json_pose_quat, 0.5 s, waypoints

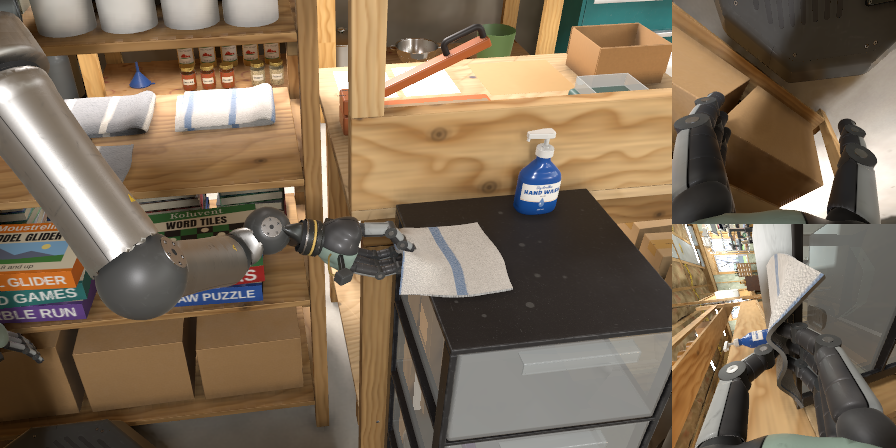R 507 -565 904, 67 -68 -29, -21 20 -96, 2, tips 0 -10 146, 23 -1 145, 0 10 149, -23 2 146. L 98 248 437, 9 0 -100, -97 21 -9, 126, tips 0 75 145, 23 -74 147, 0 -74 147, -23 -74 147. Camera -237 -1004 1571, 64 50 -58, 61 -79 -1
{"right": {"position": [0.507, -0.565, 0.904], "rotation": [0.224, -0.308, 0.742, -0.552], "gripper": 0.002, "thumb": [0.000, -0.010, 0.146], "index": [0.023, -0.001, 0.145], "middle": [0.000, 0.010, 0.149], "ring": [-0.023, 0.002, 0.146]}, "left": {"position": [0.098, 0.248, 0.437], "rotation": [0.038, -0.626, 0.778, -0.028], "gripper": 0.126, "thumb": [0.000, 0.075, 0.145], "index": [0.023, -0.074, 0.147], "middle": [0.000, -0.074, 0.147], "ring": [-0.023, -0.074, 0.147]}}

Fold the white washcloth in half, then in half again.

{"right": {"position": [0.512, -0.569, 0.891], "rotation": [0.244, -0.292, 0.705, -0.599], "gripper": 0.000, "thumb": [0.000, 0.003, 0.140], "index": [0.023, -0.002, 0.145], "middle": [0.000, -0.003, 0.145], "ring": [-0.023, -0.002, 0.144]}}
